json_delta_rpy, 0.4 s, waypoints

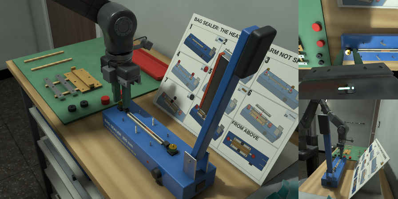R 161 525 84, 0 0 -100, 98 18 0, 29. Base. Camera 816 198 571, -70 45 -55, 53 85 1

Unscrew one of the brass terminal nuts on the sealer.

{"arm": {"position": {"x": -0.3, "y": -0.3, "z": 1.3}, "rotation": {"roll": -0.1, "pitch": 0.0, "yaw": 1.1}, "grip": 0.00}}
